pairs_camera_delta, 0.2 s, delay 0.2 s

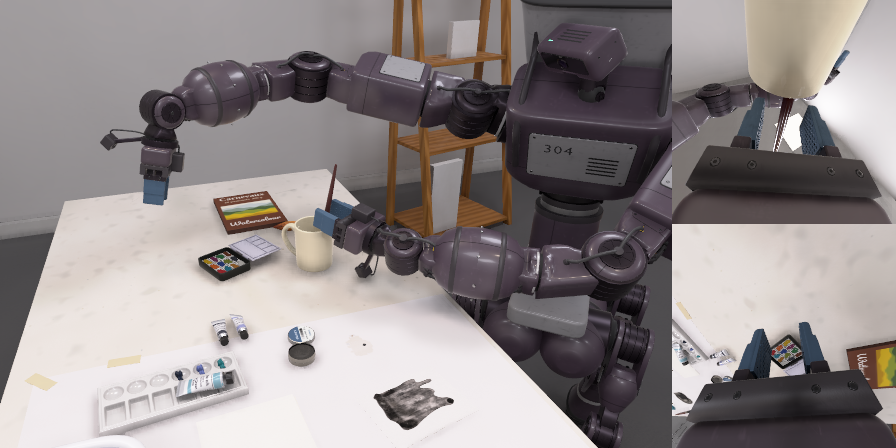R -366 -58 1059, -17 95 26, -15 -29 95, 37. L -15 -19 1034, -81 -41 43, -57 35 -74, 45. Camera 562, -1 -90 -43

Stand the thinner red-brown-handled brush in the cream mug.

R: position x=+0 y=+0 z=+0 | L: position x=+32 y=+1 z=-25 grip=+17
